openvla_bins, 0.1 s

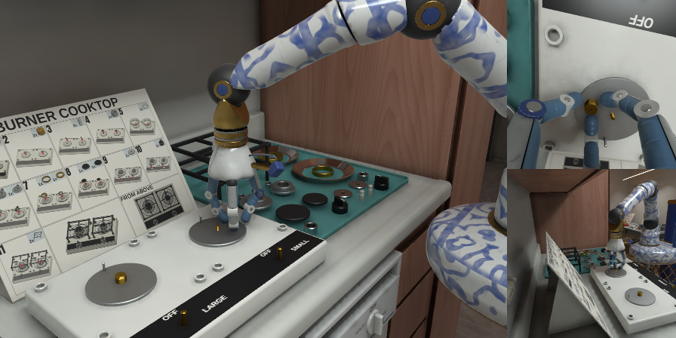R -36 93 882, 2 93 36, -86 20 -46, 27, tips 0 -22 147, 18 11 147, -19 11 146. Base. Camera 472, -2 -93 -36

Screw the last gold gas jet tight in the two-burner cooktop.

128 128 128 128 128 128 37 128 131 129 126 127 128 130 127 128 128 128 128
